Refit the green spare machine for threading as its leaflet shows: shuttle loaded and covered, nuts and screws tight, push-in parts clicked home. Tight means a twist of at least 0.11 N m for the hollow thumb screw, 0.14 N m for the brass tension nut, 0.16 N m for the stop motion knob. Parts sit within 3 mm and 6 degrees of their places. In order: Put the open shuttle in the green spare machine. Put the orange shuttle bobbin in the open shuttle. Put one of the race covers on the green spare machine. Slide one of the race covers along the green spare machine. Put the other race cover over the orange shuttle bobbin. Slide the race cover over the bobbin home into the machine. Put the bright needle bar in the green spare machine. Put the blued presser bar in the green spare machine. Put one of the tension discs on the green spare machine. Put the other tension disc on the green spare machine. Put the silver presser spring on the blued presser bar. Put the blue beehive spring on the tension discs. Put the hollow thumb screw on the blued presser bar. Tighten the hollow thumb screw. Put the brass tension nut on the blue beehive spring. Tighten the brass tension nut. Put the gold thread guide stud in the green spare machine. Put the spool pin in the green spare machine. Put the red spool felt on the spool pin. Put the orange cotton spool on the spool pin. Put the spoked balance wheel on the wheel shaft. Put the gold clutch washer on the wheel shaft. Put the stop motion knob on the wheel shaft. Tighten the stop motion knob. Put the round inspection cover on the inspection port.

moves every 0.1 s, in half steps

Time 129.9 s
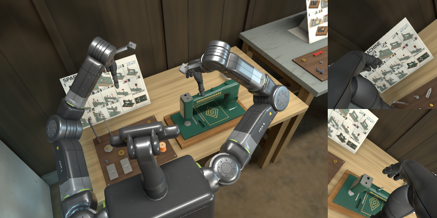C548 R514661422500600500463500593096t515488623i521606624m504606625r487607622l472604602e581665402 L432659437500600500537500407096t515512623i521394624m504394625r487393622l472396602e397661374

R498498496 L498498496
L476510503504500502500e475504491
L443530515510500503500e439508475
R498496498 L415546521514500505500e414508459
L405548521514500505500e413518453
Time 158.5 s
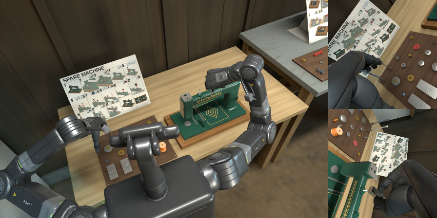C548 R534681437493582557401500488002t516534624i516557626m507544566r490542559l479541553e582710398 L418694388500600500495500400096t515512623i521394624m504394625r487393622l472396602e352683337

hold
hold
R496496498
hold
hold
R500502496500498502500
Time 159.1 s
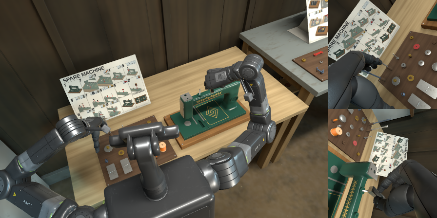C548 R533681437494582557401500488002t516534624i516557626m507544567r490542559l479541553e582710399 L418694388500600500495500400096t515512623i521394624m504394625r487393622l472396602e352683337

R503528490498492500500e517522475
R505558482494486498500e529534452
R505572478492484498500e533538442
R503572478492482498500e529536442
R501572478492482498500e527532444
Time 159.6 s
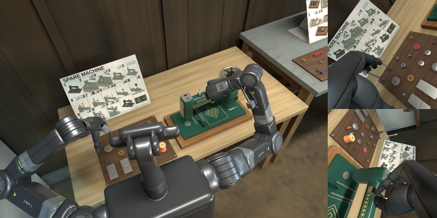C548 R534693434488584553402500479002t516534624i516557626m507544567r490542559l479541553e587718388 L418694388500600500495500400096t515512623i521394624m504394625r487393622l472396602e352683337

R503570480492482498500e525526445
R499570486494486498500e523520447
R494568492496488498500e521514451
R490568499498490498500e508520464
R488570503498490498500
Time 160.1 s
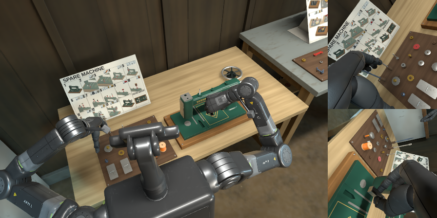C548 R534714431483587546406500465002t516534624i516557626m507544567r490542559l479541553e593724375 L418694388500600500495500400096t515512623i521394624m504394625r487393622l472396602e352683337

R490570503496490498500
R492568502496492498500
R488558509498494498500
R483552517498496498500
R479546525t500506498i501494498l500500501
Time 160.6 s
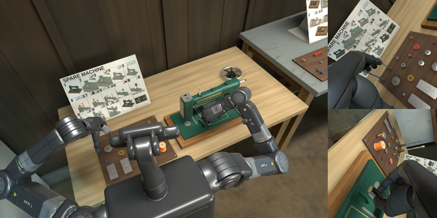C548 R531730432481588543409500459002t516534624i516557626m507544567r490542559l479541553e590730372 L418694388500600500495500400096t515512623i521394624m504394625r487393622l472396602e352683337

R477544525498498500500
R481536523t500507498i501493498
R487524517t500508498i501492497m500501499r500501499l500500499
R491516515t500505499i500495498e486508507
R491514513
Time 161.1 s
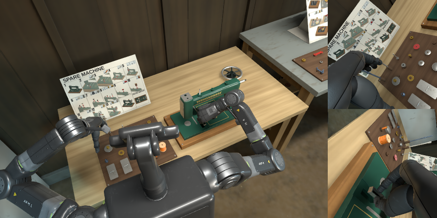C548 R527740438481589541409500458002t515534624i516557626m507544566r490542559l478541553e587732374 L418694388500600500495500400096t515512623i521394624m504394625r487393622l472396602e352683337

R492506506r500499500
Ri501495499m500499501r500499501l500500501
hold
hold
R500498498
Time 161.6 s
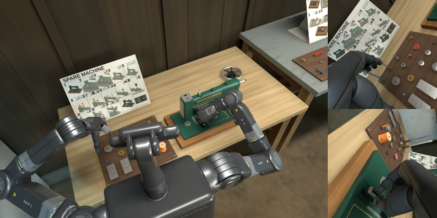C548 R526741440481589541409500458002t515534624i516558626m507544567r490542559l478541554e586733374 L418694388500600500495500400096t515512623i521394624m504394625r487393622l472396602e352683337

hold
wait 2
R500502500500500502500
R500506500498500504500
R500508500498500504500
R500506500498502504500
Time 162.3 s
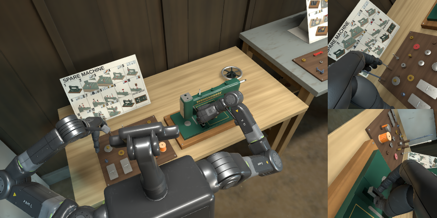C548 R526743440479589540409497458002t515534624i516558626m507544567r490542559l478541554e586734373 L418694388500600500495500400096t515512623i521394624m504394625r487393622l472396602e352683337

R500506500498502506500
R500506500498500506500
R500506500498500504500
R500504502498502504500
R500502500
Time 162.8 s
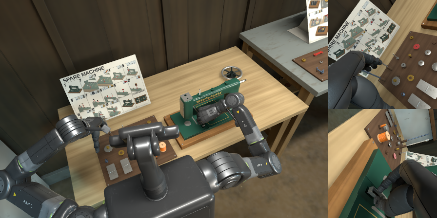C548 R526745441475589539409492459002t515534624i516558626m507544567r490542559l478541554e585735372 L418694388500600500495500400096t515512623i521394624m504394625r487393622l472396602e352683337

hold
hold
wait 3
R498500498
R498502500
R498502500
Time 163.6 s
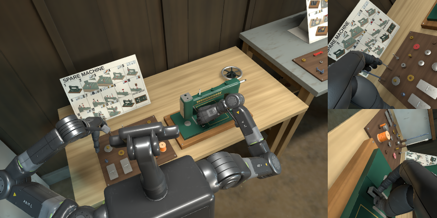C548 R526745441475589539409492460002t515534624i516558626m507544567r490542559l478541554e584736372 L418694388500600500495500400096t515512623i521394624m504394625r487393622l472396602e352683337

R500502500
hold
R500500498
R500500498
hold
